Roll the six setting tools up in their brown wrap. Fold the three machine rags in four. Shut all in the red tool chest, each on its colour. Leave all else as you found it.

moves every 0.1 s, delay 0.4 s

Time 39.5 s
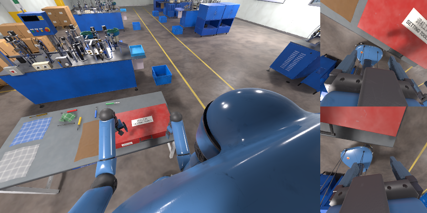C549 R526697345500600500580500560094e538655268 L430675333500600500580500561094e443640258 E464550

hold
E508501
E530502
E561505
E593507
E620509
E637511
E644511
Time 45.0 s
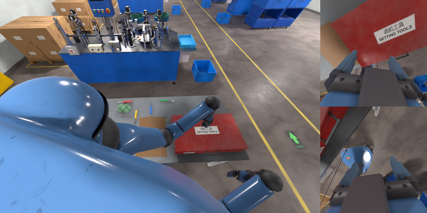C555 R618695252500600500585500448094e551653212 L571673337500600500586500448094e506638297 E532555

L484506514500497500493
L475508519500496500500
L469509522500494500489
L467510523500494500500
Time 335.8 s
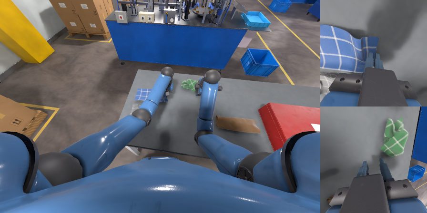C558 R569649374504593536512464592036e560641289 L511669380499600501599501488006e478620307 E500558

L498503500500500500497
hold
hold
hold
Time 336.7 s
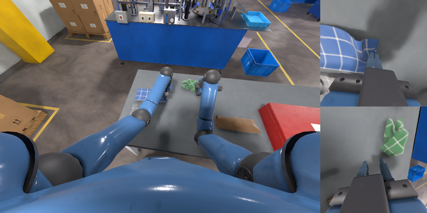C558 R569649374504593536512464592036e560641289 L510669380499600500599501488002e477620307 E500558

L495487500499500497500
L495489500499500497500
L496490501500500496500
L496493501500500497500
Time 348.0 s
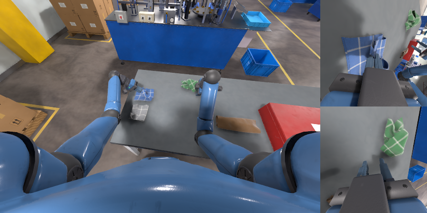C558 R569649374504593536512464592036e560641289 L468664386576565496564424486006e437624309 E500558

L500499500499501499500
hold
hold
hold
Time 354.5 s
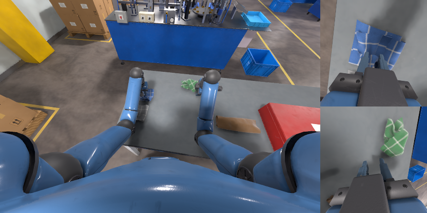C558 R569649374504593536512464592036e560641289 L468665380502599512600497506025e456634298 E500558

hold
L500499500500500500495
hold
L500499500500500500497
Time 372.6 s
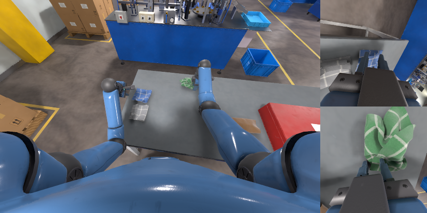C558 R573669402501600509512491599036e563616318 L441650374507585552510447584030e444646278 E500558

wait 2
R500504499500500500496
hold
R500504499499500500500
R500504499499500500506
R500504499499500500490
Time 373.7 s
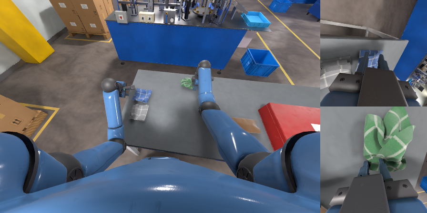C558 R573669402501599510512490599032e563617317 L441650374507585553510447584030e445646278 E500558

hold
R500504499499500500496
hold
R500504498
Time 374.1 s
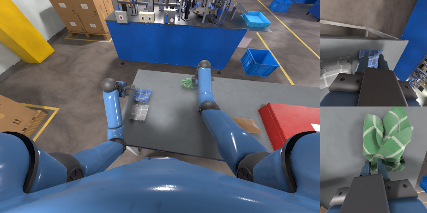C558 R573669403502599510512489599030e564617318 L441650374507585553510447584030e445646279 E500558

R500504498499500500506
R500505498499500500504
hold
hold
R500504498498500500490
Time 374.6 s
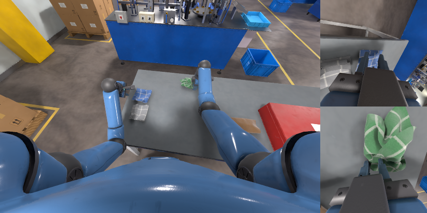C558 R573669402502599510512489599028e563617317 L441650374507585553510447584030e445646278 E500558

R500505498498500500495
R500505499
R500504498
hold
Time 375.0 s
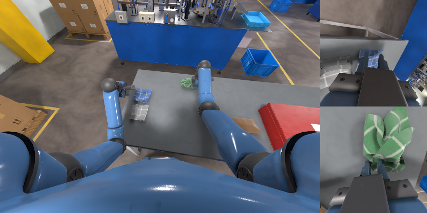C558 R573669402502599510512489599017e563617317 L441650374507585553510447584030e445646279 E500558

R500505499499500500496
hold
R500504499
hold
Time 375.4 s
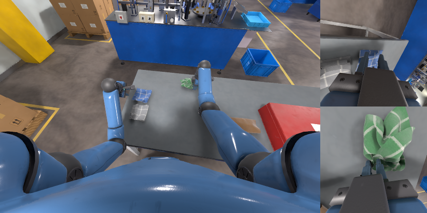C558 R573669402502600510512490599018e563617317 L441650374507585553510447584030e445646278 E500558

hold
hold
R500505498499500500495
R500504498
R500504498499500500497
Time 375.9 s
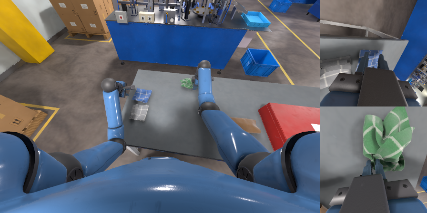C558 R573669402502600510512490599014e563617317 L441650374507585553510447584030e445646278 E500558

hold
R500505498499500500497
hold
R500504498
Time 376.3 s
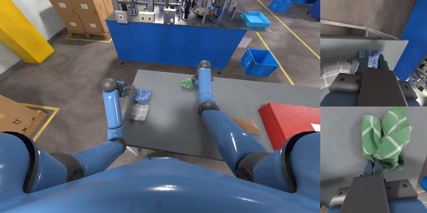C558 R573669402502600510512490599009e563617317 L441650374507585553510447584030e445646279 E500558

hold
R500505498499500500497
hold
hold
hold
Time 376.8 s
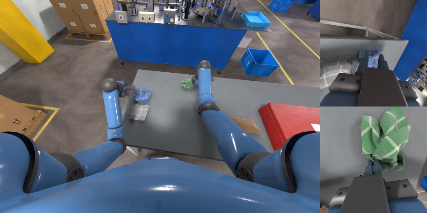C558 R573669401502600510512490599007e563618317 L441650374507585553510447584030e445646278 E500558

R500500500500500500500
R499496498
R498491496502500500500
R496482495504499500500
R495475494504499500497
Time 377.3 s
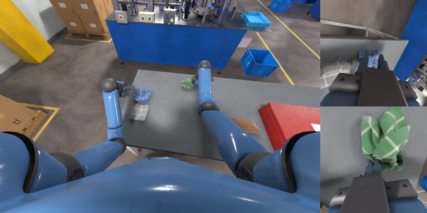C558 R573669401502599510513490599006e563618317 L441650374507585553510447584030e445646279 E500558

R494474493506500500500
R493476493508500499500
R492477493509500499500
R490476492510500499500
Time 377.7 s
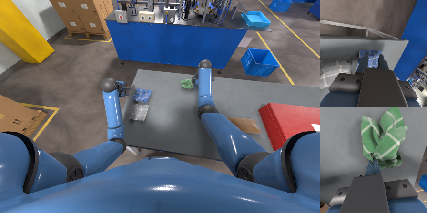C558 R572664399502599513512487598003e563621313 L441650374507585552510447584030e444645278 E500558

R489476491511500498500
R489477489511500498500
R488478489511500499500
R488479489511500499500
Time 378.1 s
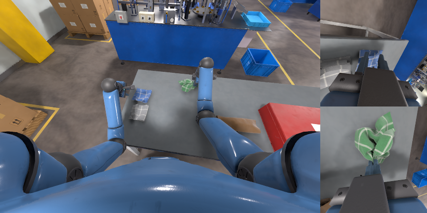C558 R569653396503597524512475596003e561627308 L441650374507585552510447584030e444645278 E500558

R489480488511500498500
R489481488512500498500
R489481489512500499500
R489481489512500499500
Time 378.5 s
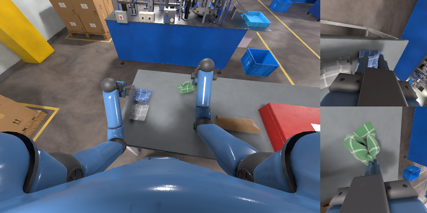C558 R564643392505591541511459590003e558633301 L441650374507585552510447584030e444645278 E500558

R489482488511500498500
R490483487511500498500
R491484488511500499500
R493486490510500499500
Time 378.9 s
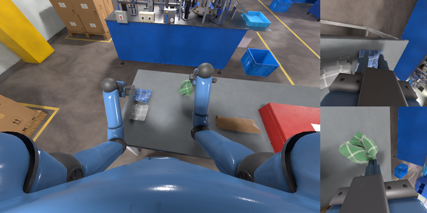C558 R559634387507582557510443582003e555638293 L441650374507585552510447584030e444645278 E500558

R494490493507500499500
R496493495505500499500
hold
R499499499501500500500
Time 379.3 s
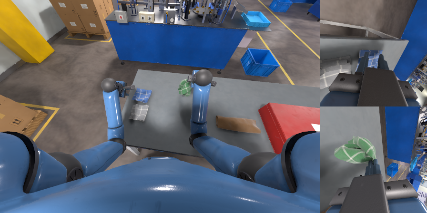C558 R554626381509571570509430571003e553643286 L441650374507585552510447584030e445645278 E500558

hold
R500500500
hold
hold
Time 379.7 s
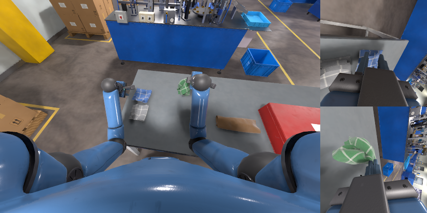C558 R552623379509565575508424565003e552644282 L441650374507585552510447584030e444645278 E500558

hold
L500499500
R500496500e500497499 L500496500e500497499
R500491500e500491499 L500491499e500491499
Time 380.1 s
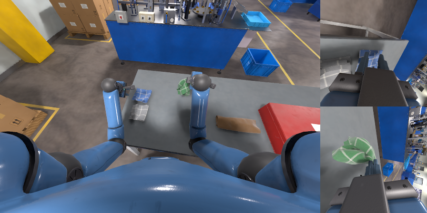C558 R552623379509565575508424565003e552644282 L441650374507585552510447584030e444645278 E500558

R500485499e500486499 L500486499e500486499
R500481499e500482499 L500481500e500482500
R500477500e500479501 L500476500e500479502
R500474500e500478503 L500474500e500478502
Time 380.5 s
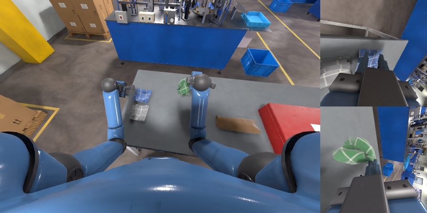C558 R552623379509565575508424565003e552645282 L441650374507585553510447584030e444646278 E500558

R500475500e500478502 L500476500e500479501
R500478500e500480500 L500479500e500479500
R500480500e500480499 L500480499e500480499
R500480500e500480499 L500479499e500480500
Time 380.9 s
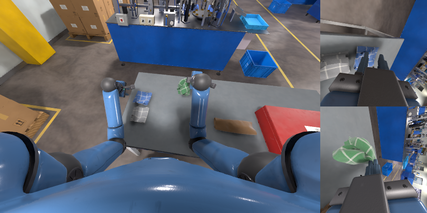C558 R552622379509565575508424565003e552645282 L441648374507585553510447584030e444646279 E500558

R500479499e500480499 L500479500e500480500
R500478499e500480500 L500479500e500480500
R500480500e500481499 L500481500e500480499
R500480500e500480499 L500480500e500480499
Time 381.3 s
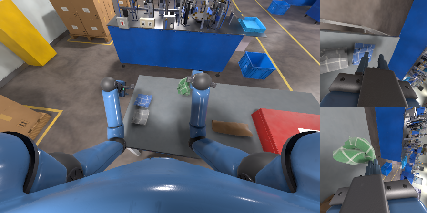C558 R552621379509565575508424565003e552645283 L441648374507585553510447584030e444646279 E500558

R500480500e500480499 L500480500e500480499
R500478500e500480500 L500478500e500480500
R500479500e500480500 L500479499e500480500
R500480500e500480499 L500480499e500480499
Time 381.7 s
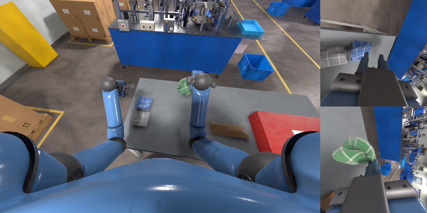C558 R552621379509565575508424565003e552645283 L441648374507585552510447584030e444646279 E500558

R500479500e500480499 L500480500e500480499
R500480499e500480499 L500480500e500480500
R500480499e500481498 L500480500e500480500
R500483500e500481497 L500483500e501481498
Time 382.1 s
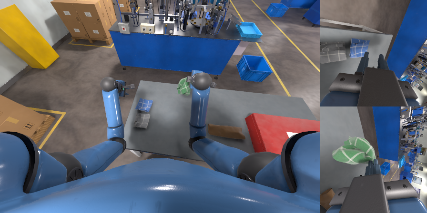C558 R552621379509565575508424565003e552645283 L441648374507585552510447584030e444646279 E500558

R500487500e501484495 L500488500e501483496
R500493500e501491496 L500493499e501490497
hold
L500499500
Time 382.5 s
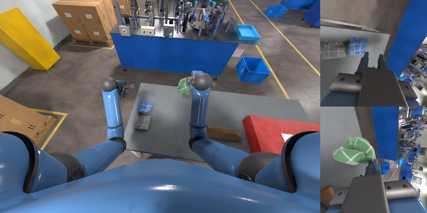C558 R552622379509565575508424564003e552645283 L441648374507585553510447584030e444646279 E500558

R500499500
hold
hold
hold
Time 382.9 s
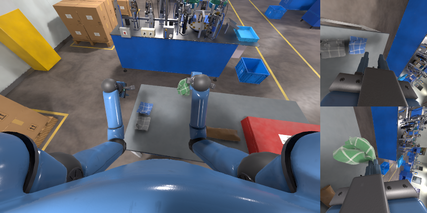C558 R552623379509565575508424565003e552645282 L441650374507585552510447584030e444646278 E500558

hold
hold
hold
hold
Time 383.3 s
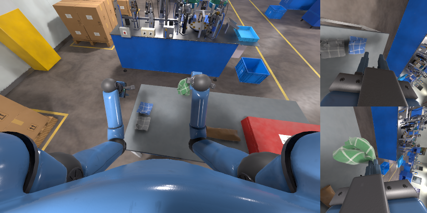C558 R552623379509565575508424565003e552645281 L441650374507585552510447584030e444646278 E500558

hold
hold
hold
hold
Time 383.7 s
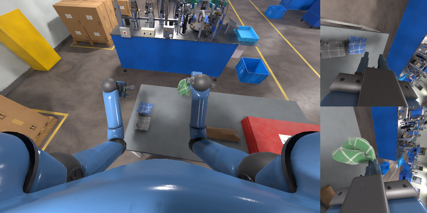C558 R552623379509565575508424565003e552645282 L441650374507585552510447584030e444646278 E500558

hold
hold
hold
L501500500500500500504
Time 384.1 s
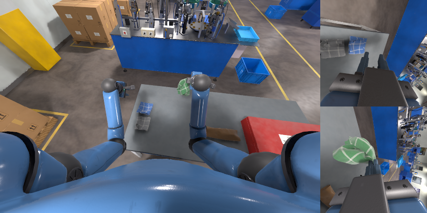C558 R552623379509565575508424565003e552645282 L441650374507585552510447584030e444646278 E500558

L505500500498501497500
L510500501496503494503
L514500502494504491500
L517501503492505489505
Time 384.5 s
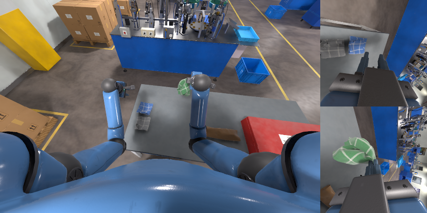C558 R552623379509565575508424565003e552645282 L441650374507585552510447584030e444646278 E500558

L518501502491506488500
L518500502492506488504
L518500501492505488500
L519501500492505488500
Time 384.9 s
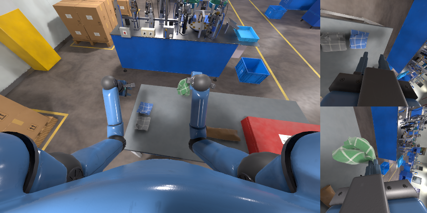C558 R552623379509565575508424565003e552645282 L446650375519587546509452587034e444644281 E500558

L519500501492506488500
L519500501492506488503
L519499500492505488500
L519499500492505488500
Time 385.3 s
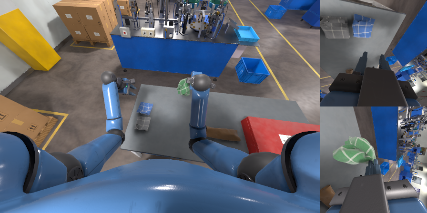C558 R552623379509565575508424565003e552645282 L455651376538587532508462592037e442641288 E500558

L519499500493502487500
L520499500494499486503
L520499500495498486500
L520499500495498486500
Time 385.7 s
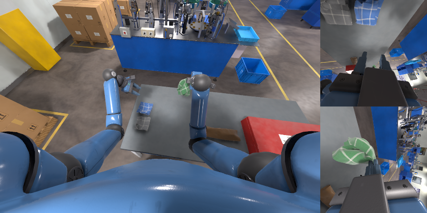C558 R552623379509565575508424565003e552645282 L463651376556581518510472596040e441637293 E500558

L520499500495498485500
L520499501495498485503
L519499501494497486500
L520499501494497486500
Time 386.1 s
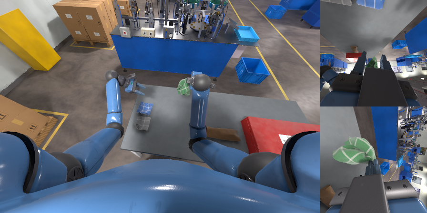C558 R552623379509565575508424565003e552645282 L472651376572569511504479598043e441636295 E500558

L521499500495498486500
L520499500495498486503
L518498500495498487500
L516498500496498488500
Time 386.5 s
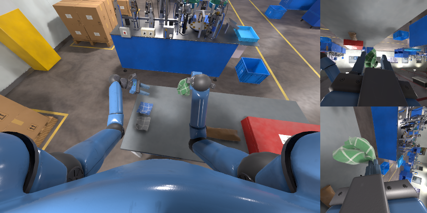C558 R552623379509565575508424565003e552645282 L481651377585552509497488599046e441637294 E500558

L512498500497498491500
L508499499497499494500
hold
L501499500500500499504
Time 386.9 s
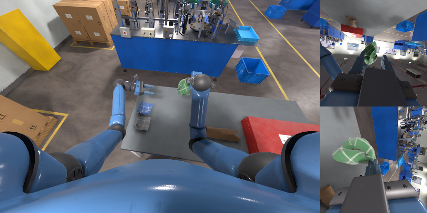C558 R552623379509565575508424565003e552645282 L490650377594534508493497600049e443638294 E500558

hold
hold
hold
L500500500500500500497
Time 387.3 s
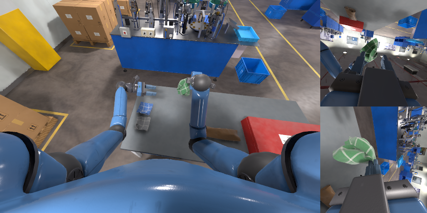C558 R552623379509565575508424565003e552645282 L493650377596526508491501600049e444638293 E500558

hold
hold
hold
hold
L507503501
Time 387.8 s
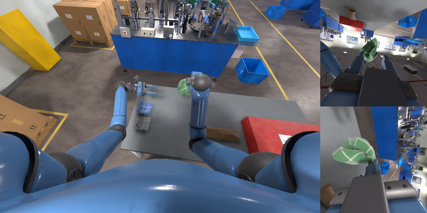C558 R552623379509565575508424565003e552645282 L493650377596526508491501600053e444638293 E500558

L515507503500501498504
L522511505500502497500
L527513506501502497507
L529512506501502497500
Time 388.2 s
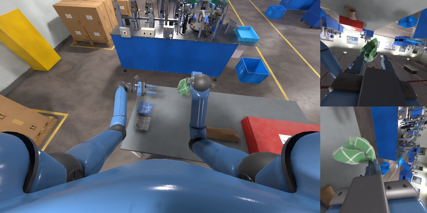C558 R552623379509565575508424565003e552645282 L494650377596526508491501600050e444638293 E500558

L529510505500502498510
L528508504500502498500
L529508504500502497500
L530507504
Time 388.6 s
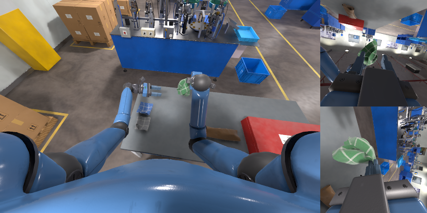C558 R552623379509565575508424565003e552645282 L504655380597522506494500600054e447636296 E500558

L529506503
L527505502500500500500
L525503502
L519502501
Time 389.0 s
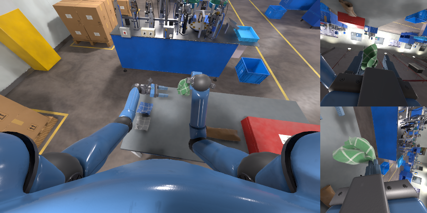C558 R552623379509565575508424565003e552645282 L517659382598518502498501600060e452631302 E500558

L513501500
L507501500
hold
hold
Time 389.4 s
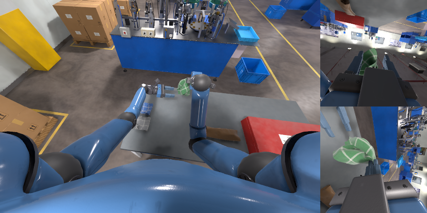C558 R552623379509565575508424565003e552645282 L529661383598517502498501600060e458627306 E500558

hold
hold
L503500499500500500503
L507501498500500500496
L509501498
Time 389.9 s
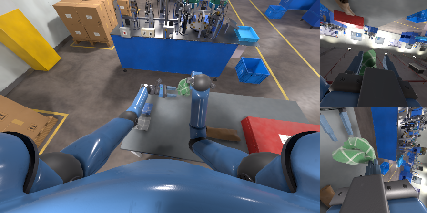C558 R552623379509565575508424565003e552645282 L532661383598518502498501600060e460626307 E500558

L511501498501500500493
L512501498
L512501498
L511501498
L510501498499500500497
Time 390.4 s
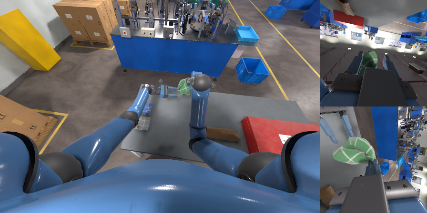C558 R552623379509565575508424565003e552645282 L534662383598518502498501600060e461625307 E500558

L508500499
L505500500
hold
hold
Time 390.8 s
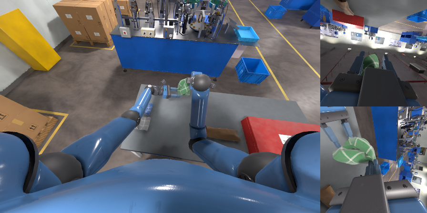C558 R552623379509565575508424565003e552645282 L539663382598518502498500600053e464624308 E500558

hold
L500500499
hold
L500500500501500500493
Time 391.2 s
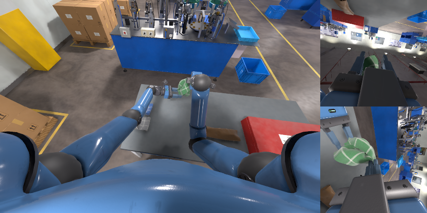C558 R552623379509565575508424565003e552645282 L542663382598518502498501600050e465623309 E500558

hold
L500499500
hold
L500500499500500500493
hold
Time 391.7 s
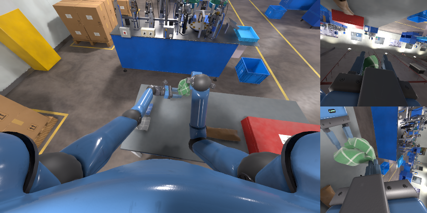C558 R552623379509565575508424565003e552645282 L542663382598518502498500600050e465623309 E500558

L500499500500500500493
hold
L500500500500500500493
hold
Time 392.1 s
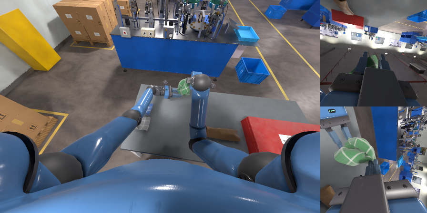C558 R552623379509565575508424565003e552645282 L542663382598518502498500600036e465624308 E500558

L500499500500500500493
hold
L500500499500500500494
hold
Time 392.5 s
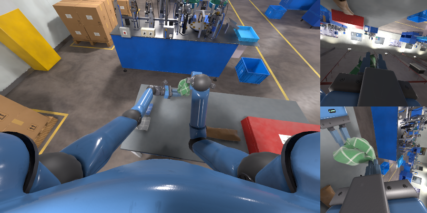C558 R552623379509565575508424565003e552645282 L542663382598518502498500600022e465623308 E500558

L500500500500500500497
L500499500
hold
hold
